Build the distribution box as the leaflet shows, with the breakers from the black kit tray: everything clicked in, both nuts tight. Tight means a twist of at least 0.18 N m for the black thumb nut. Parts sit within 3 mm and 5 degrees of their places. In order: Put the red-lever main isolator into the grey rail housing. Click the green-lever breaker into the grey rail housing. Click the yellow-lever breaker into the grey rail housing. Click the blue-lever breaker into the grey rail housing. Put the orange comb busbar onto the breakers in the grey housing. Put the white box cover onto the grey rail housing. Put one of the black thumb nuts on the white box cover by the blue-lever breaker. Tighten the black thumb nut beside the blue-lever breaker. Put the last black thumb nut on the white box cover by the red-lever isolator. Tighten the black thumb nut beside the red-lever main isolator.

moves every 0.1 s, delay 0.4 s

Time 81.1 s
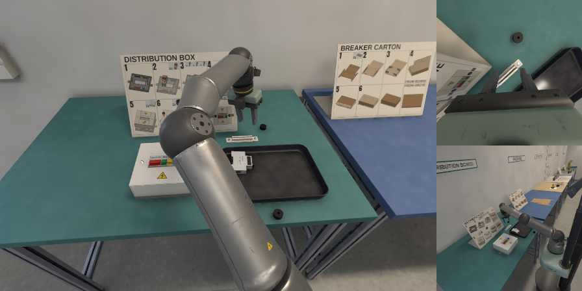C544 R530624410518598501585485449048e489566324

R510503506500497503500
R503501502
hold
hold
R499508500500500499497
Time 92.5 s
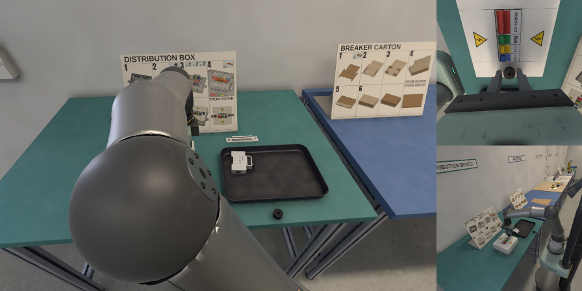C544 R476619360500600500475500597032e489539273

R500499500500468501500
R500500500500486500483
hold
R500500500500503500500
R500500500500523500500e488505497
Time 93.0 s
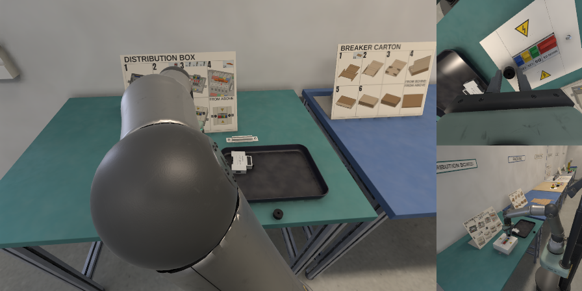C544 R476619360500600499404500529032e493536274

R500500500500544500500
R500500500500553499500
R500500500500554499500e473516493
R500500500500555499500
R500500500500555499500
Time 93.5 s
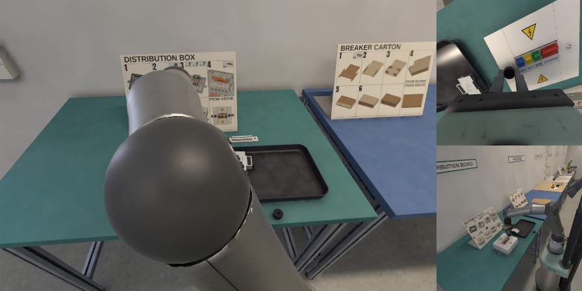C544 R476619360500600499405500531023e493537274

R500500500500554499500e472521496
R500500500500554499500
R500500500500555499500
R500500500500554499500e474525499
R500500499500554499500
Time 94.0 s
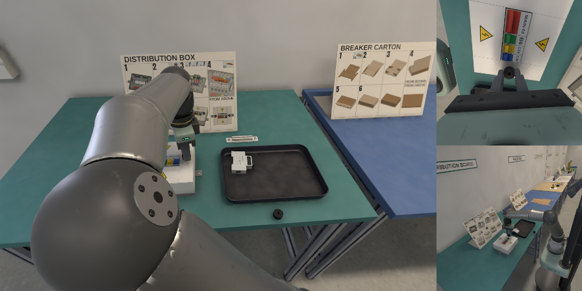C544 R477619360500600499479501598023e480545271

R500500499500554499500
R500500499500555499500e479527503
R500500499500555499500
R500500499500555499500
R500500499500554499500e484526506
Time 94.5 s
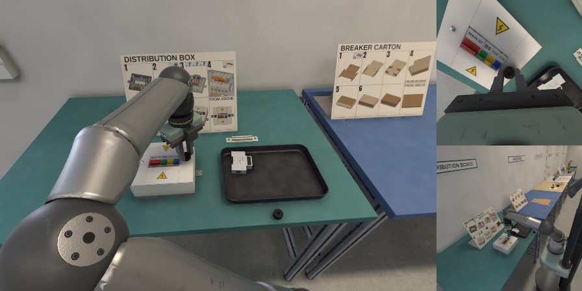C544 R477619360500600499566501575023e466558270

R500500499500554499500
R499500499500555499500
R499500499499555499500e494511504
R499500499499554500500e500500501
R499500499500554500500e500500501
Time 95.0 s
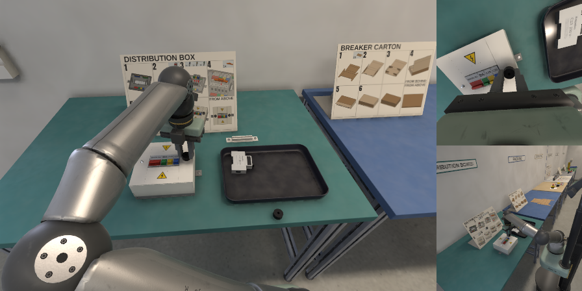C544 R477619360500600500596500470023e456571272

R499500499500555500500e501498500
R499500500500554500500e501498501
R499500500500554500500e501499501
R499500500500555500500e501498500
R499500500500555500500e500501501
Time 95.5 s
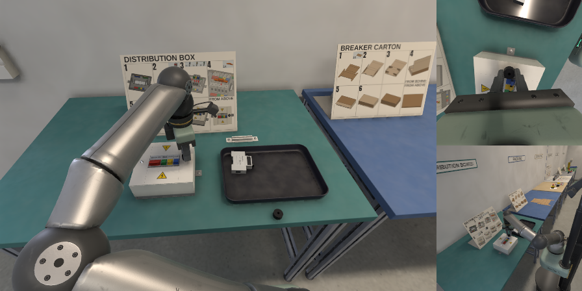C544 R477619360500600500532500405023e452578274

R499500500500555500500e501498500
R499500500500555500500
R499500500500554500500
R499500500500551500500
R499500500500531500500
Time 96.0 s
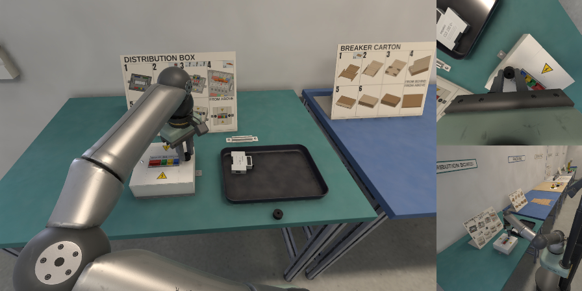C544 R477619360501600499427500432023e452578274

R500500500500511500500
hold
hold
R499500500500498500510
R499500500500494500509
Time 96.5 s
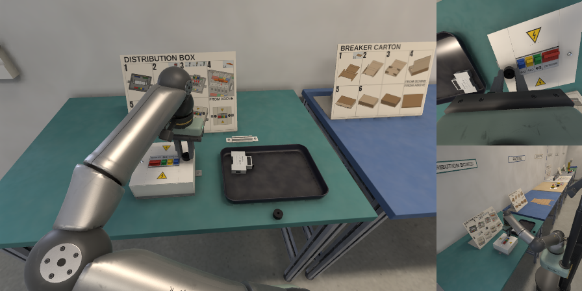C544 R477619360500600499401500515023e450584277

R500500500500475500500
R501500500500456500500
R501500500500447500500
R500500500500445500500
R500500500500445501500
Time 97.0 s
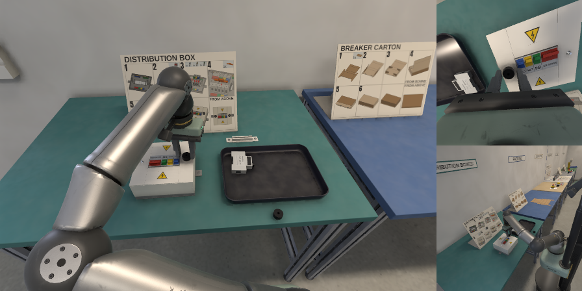C544 R476619360500600499401500513032e450584277

R500500500500446501500
R500500500500446500500
R500499500500445500500e515478495
R500499500500445500500
R500500500500446500500
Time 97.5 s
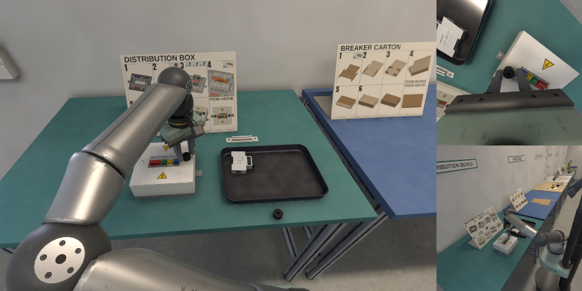C544 R477620360500600499433499426032e456571273

R500500500500446501500
R500500500500445501500
R500500500501445500500
R500500500501446500500
R500499500500446501500
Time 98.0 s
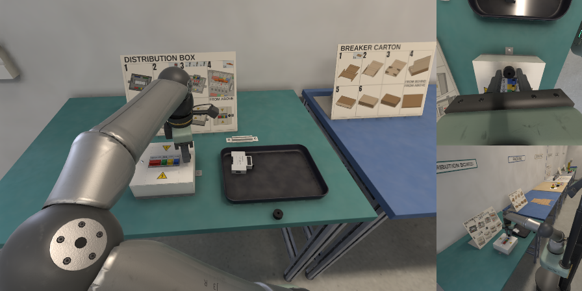C544 R476620360500600499530499405032e465558271

R500499500500446501500
R500500500500446500500
R500500500500446500500e521487505
R500499500500445501500e513493503
R500500500500445501500e505498501
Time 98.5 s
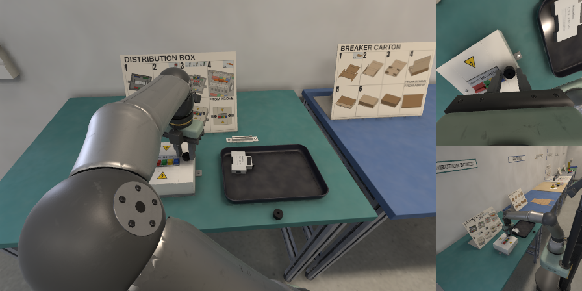C544 R476620360500600499598500478032e479545271

R500501500500446500500e499500500
R500500500500446500500e500500500
R500500500500445500500e499500500
R501500500500445501500e501500501
R500500500499445501500e503498501
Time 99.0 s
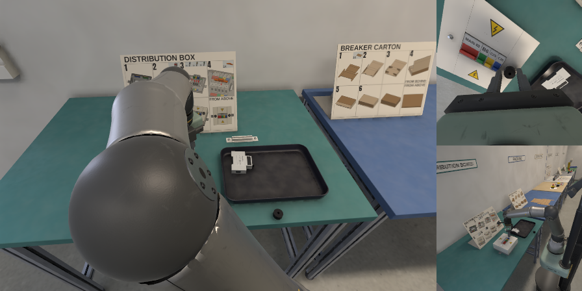C544 R476619360500600499567500574032e488539273

R500500500500449500500e501500501
R500500500500467500500
R500500499500486500483e500500500
hold
R499500500500503500500
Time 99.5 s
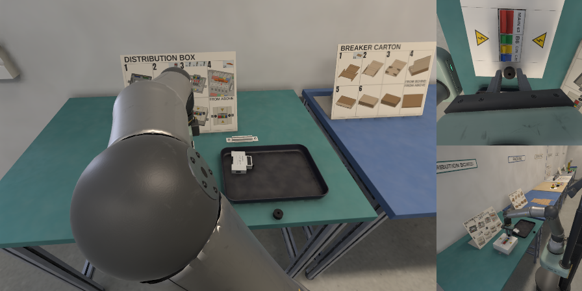C544 R476620360500600499470501595032e489539273

R500500500500523500500
R500500500500544500500
R500500500500553500500e473517495
R500500500500554499500
R500500500500554499500
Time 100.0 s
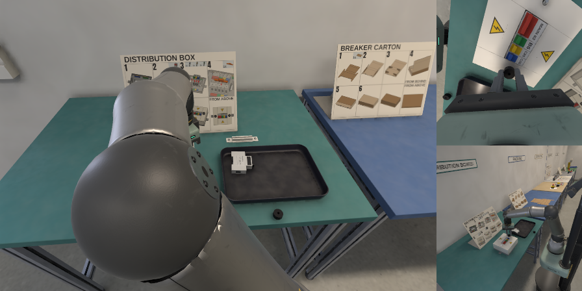C544 R477619360500600499444501583023e489539273

R500500500500555499500
R500500500500555499500e473525498
R500500500500554499500
R500500500500554499500
R500500500500555499500e477527501
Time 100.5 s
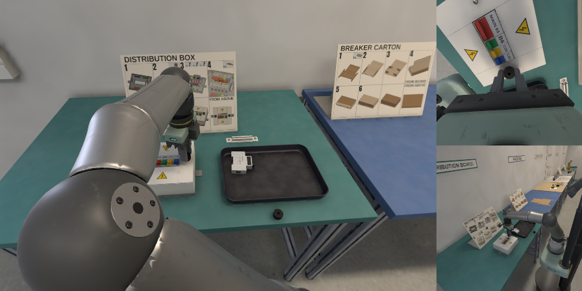C544 R477620360500600499524501597023e476548271

R500500500500555499500
R500500499500554499500
R500500500500554499500
R500500499500555499500e483527506
R499500500500555499500
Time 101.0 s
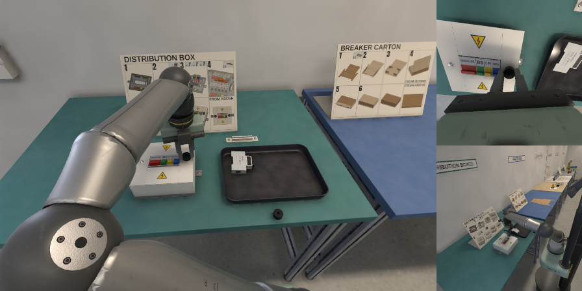C544 R477619360499600499599501517023e463561271

R499500499499554499500
R499500500499554499500e495510504
R499500500499554499500e500500501
R499500500500555500500e500501501
R499500500500555500500e501499500
